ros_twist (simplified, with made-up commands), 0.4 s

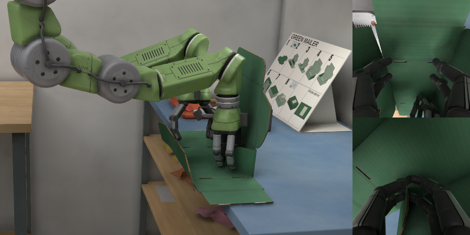R 561 -59 18, 7 -4 -100, 55 84 1, 0, tips 18 -3 145, 18 6 145, -18 -5 141, -18 -18 142. L 514 117 39, 1 -23 -97, 100 -1 1, 77, tips 18 48 147, 18 -45 147, -18 -48 146, -18 48 146. Base. Camera 93 -1412 531, 22 94 -27, 97 -22 5

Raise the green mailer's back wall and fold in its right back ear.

right_twist: {linear: {x: 0.000, y: 0.000, z: -0.001}, angular: {x: 0.02, y: 0.03, z: -0.01}}
right_gripper: {position: 0.000}
right_thumb: {thumb_x: 0.000, thumb_y: 0.000, thumb_z: 0.000}
right_index: {index_x: 0.000, index_y: 0.000, index_z: 0.000}
right_middle: {middle_x: 0.000, middle_y: 0.000, middle_z: 0.000}
right_ring: {ring_x: 0.000, ring_y: 0.000, ring_z: 0.000}
left_twist: {linear: {x: 0.044, y: 0.209, z: 0.000}, angular: {x: 0.03, y: 0.00, z: 0.00}}
left_gripper: {position: 0.080}
left_thumb: {thumb_x: 0.000, thumb_y: 0.000, thumb_z: 0.000}
left_index: {index_x: 0.000, index_y: -0.003, index_z: 0.001}
left_middle: {middle_x: 0.000, middle_y: 0.000, middle_z: 0.000}
left_ring: {ring_x: 0.000, ring_y: 0.000, ring_z: 0.000}
cmd_vel: {linear: {x: 0.000, y: 0.000}, angular: {z: 0.000}}
